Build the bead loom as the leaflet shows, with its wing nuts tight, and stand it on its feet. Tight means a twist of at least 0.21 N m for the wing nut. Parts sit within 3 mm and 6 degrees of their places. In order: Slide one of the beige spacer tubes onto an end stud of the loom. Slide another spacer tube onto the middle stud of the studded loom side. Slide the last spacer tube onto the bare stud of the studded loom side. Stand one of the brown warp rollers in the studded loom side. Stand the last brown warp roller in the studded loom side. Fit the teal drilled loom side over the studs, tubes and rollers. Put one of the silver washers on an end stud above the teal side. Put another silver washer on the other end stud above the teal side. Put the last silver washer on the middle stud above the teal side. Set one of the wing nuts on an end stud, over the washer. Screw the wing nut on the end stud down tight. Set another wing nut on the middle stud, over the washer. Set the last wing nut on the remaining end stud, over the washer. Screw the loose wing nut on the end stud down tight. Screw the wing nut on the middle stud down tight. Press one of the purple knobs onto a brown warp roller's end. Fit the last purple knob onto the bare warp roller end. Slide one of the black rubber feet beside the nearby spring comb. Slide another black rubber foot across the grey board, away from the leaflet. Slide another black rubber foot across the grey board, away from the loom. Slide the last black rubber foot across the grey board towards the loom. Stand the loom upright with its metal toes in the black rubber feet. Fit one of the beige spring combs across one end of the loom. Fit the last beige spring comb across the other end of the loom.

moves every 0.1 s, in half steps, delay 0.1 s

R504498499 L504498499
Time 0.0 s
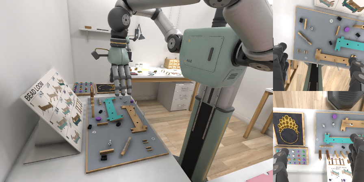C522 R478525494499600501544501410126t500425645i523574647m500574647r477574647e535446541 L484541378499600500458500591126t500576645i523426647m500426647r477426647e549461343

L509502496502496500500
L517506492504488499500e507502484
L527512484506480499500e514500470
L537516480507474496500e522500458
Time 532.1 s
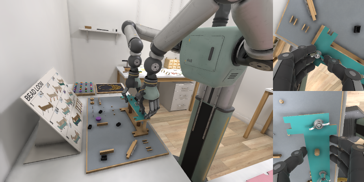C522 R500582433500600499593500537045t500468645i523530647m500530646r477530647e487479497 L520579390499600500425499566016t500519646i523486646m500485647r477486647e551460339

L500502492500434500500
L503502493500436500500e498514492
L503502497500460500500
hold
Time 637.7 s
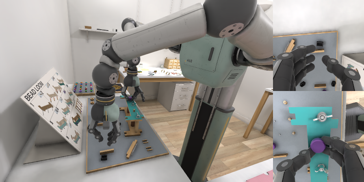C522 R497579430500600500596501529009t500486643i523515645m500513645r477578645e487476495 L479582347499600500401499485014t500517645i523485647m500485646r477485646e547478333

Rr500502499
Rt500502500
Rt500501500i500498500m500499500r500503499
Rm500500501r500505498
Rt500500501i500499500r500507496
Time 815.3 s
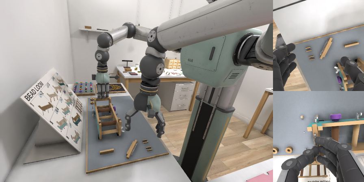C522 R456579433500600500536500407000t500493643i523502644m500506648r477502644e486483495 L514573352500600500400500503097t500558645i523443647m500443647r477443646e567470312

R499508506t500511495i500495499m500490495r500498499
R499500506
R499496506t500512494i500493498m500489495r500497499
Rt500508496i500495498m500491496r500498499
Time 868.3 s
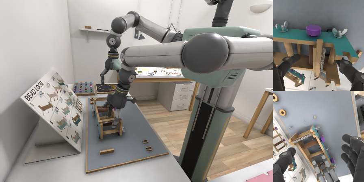C522 R470559436500600499600500503099t500441645i523558647m500558647r477558647e493464502 L478589386474596496536506407083t500551645i523400632m500450647r477400632e544500336

Lt500513500m500488500
Lt500514500m500488500
Lm500489500
Lt500510500m500491500
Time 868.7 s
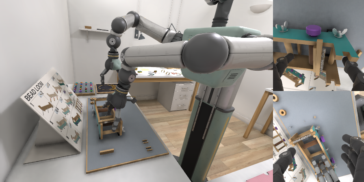C522 R470559436500600499600500503099t500441645i523558647m500558647r477558647e493464502 L478589386474596496536506407113t500566646i523400631m500435647r477400632e544500336

Lt500507499r500496496
Lt500504499
hold
Lt500501500
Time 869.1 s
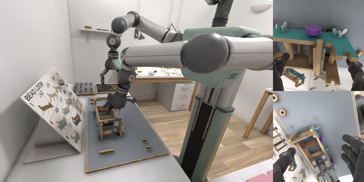C522 R470559436500600499600500503099t500441645i523558647m500558647r477558647e493464502 L478589386474596496536506407124t500571645i523400631m500430647r477400631e544500336

hold
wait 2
L504486499e498486502
Re499498494 L504472499e498464502
L504464499500502502500e502462498
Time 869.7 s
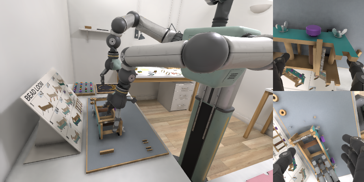C522 R470559436500600499600500503099t500441645i523558647m500558647r477558647e492464502 L478588386474596496536506407124t500572645i523400631m500430647r477400631e543496336

L506462499500504500500e505474493
L505468495500514502500e509482486
L505480493500526502500
L506488490500532502500
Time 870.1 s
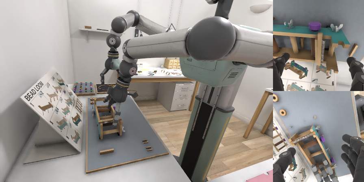C522 R470560436500600499600500503099t500441645i523558647m500558647r477558647e493465502 L478581385472596498528506404124t500572645i523400631m500430647r477400631e545492333

L500482492501534504500
L502488491501536504500
L504490491499534504500
L505490493499534504500
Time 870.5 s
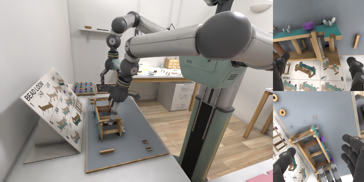C522 R470559436500600499600500503099t500441645i523558647m500558647r477558647e493465502 L478578384471595506502507400124t500572645i523400631m500430647r477400631e549490327

L503488493501534504500
L500490492501534504500
L501496494501532504500
L501500496501534504500
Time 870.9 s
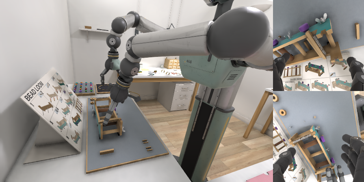C522 R470559436500600499600500503099t500441645i523558647m500558647r477558647e493465502 L478577383470595513477506403124t500572645i523400631m500430647r477400631e552489323

L501500496501534504500
L501498496501532504500
L501498496499532504500
L501498496499532504500
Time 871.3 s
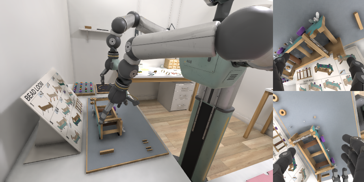C522 R470559436500600499600500503099t500441645i523558647m500558647r477558647e493465502 L478577382472594520456506410124t500572645i523400631m500430647r477400631e553489321

L502500498501532504500
L502500498501534504500
L501498496499534504500
L499498496499534504500
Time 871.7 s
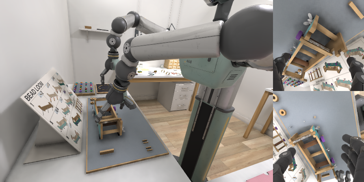C522 R470559436500600499600500503099t500441645i523558647m500558647r477558647e493465502 L478577382475593526435504424124t500572645i523400631m500430647r477400631e554489320

L500498498501534504500
L502498498501534504500
L502500498501532504500
L500510500500528502500
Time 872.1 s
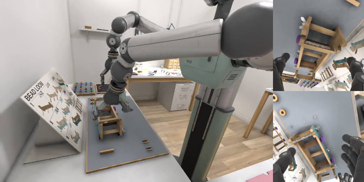C522 R470559436500600499600500503099t500441645i523558647m500558647r477558647e493465502 L477577382480593532417501444124t500572645i523400631m500430647r477400631e554488320

L501522504498524502500
L501530506498520502500
L498534509500514502500
L498534511500508502500
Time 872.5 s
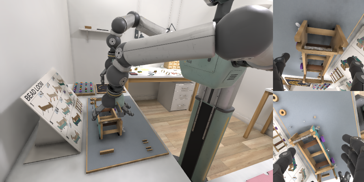C522 R470559436500600499600500503099t500441645i523558647m500558647r477558647e493465502 L477581382484592535408500460124t500572645i523400631m500430647r477400631e552489322

L498532509
L500520508
hold
L502498500500500500500
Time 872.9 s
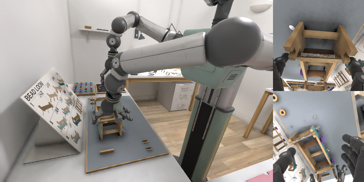C522 R470559436500600499600500503099t500441645i523558647m500558647r477558647e493465502 L476588385485592536407499464124t500572645i523400631m500430647r477400631e550494325

hold
Lt500499500i500498498m500501500r500497498
L504500499500498500500t500495500m500504500
L504502499m500505500
L504502501498496500500t500495501m500507502r500500499
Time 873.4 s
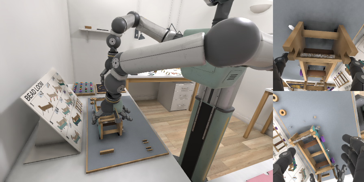C522 R470559436500600499600500503099t500441645i523558647m500558647r477558647e493465502 L476588385485592535407499463121t500571645i523400632m500432647r477399630e550494325

L504502499t500501500i500497497m500500499r500499499
L504502501498498500500t500499500m500499500
L502500500t500493502i500498498m500511502r500502502
Lt500500499i500496497m500500499r500500501
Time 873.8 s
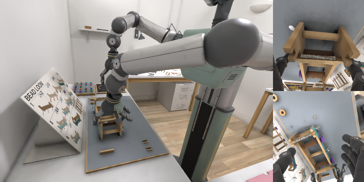C522 R470559436500600499600500503099t500441645i523558647m500558647r477558647e493465502 L476589385485593534408499461115t500567646i523401632m500435647r477397629e550494325

Lt500498500m500503500
Lt500502499m500494499r500499499
Lm500496499
Lr500498498
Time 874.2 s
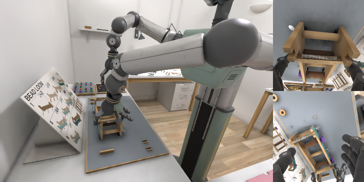C522 R470559436500600499600500503099t500441645i523558647m500558647r477558647e493465502 L476589385485593534408499461111t500566646i523398630m500437647r477399631e550494325

L503498497
hold
hold
hold
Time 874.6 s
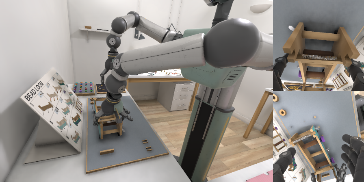C522 R470559436500600499600500503099t500441645i523558647m500558647r477558647e493465502 L476589384485593534408499461114t500566645i523397629m500435646r477399631e550494325

L502500502
L500500502
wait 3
Lt500496499m500504500r500499499
Lt500494499m500505500
Lt500495500m500505500
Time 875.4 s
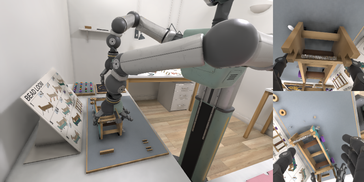C522 R470559436500600499600500503099t500441645i523558647m500558647r477558647e493465502 L476589385485593534408499461112t500565645i523397629m500436647r477399631e549494326

Lm500505500r500498498
Lt500501500m500501500
Lt500499501i500501501m500506501r500498498
Lt500494502i500505504m500511502r500501501
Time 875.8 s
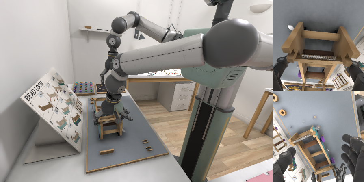C522 R470559436500600499600500503099t500441645i523558647m500558647r477558647e493465502 L476589385485593534408499461104t500563645i523397629m500441646r477400632e549494326

Lt500491502i500506505m500514502r500504504
Li500506505r500507505
Lt500490501i500506505m500513501r500507505
Li500506505r500507505
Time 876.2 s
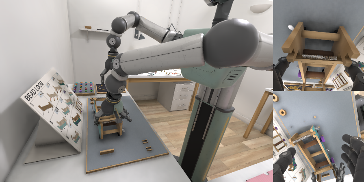C522 R470559436500600499600500503099t500441645i523558647m500558647r477558647e493465502 L476589385484593534408499461100t500561646i523404635m500443647r477407637e549494326

Li500507505r500507504
Li500506504r500507504
L504490499r500506503
L504474501i500504502m500514501r500506503
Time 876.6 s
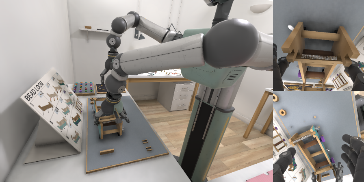C522 R470559436500600499600500503099t500441645i523558647m500558647r477558647e493465502 L476589385485593534408499461100t500561646i523411640m500443647r477414641e549494326

L502462500502498500500i500504502r500506503
L502460498503494497500i500504502r500506503
L503464497507486494500i500505502
L504468499510476492500
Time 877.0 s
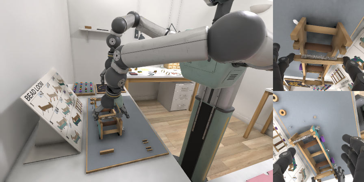C522 R470559436500600499600500503099t500441645i523558647m500558647r477558647e493465502 L476582385485592535409501458100t500560646i523415642m500443647r477421644e550491324

L503472497512470491500i500505502
L502472498514470491500i500504502
L502474498514470489500
L504480499514470489500
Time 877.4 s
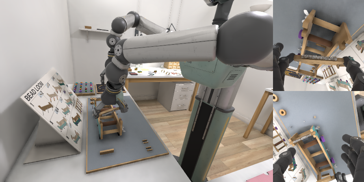C522 R470559436500600499600500503099t500441645i523558647m500558647r477558647e493465502 L475575384483590541423513438100t500561645i523422645m500443647r477422645e554492320

L504484499514470489500
L502484500516470488500
L502486498516470488500
L503488497515470486500
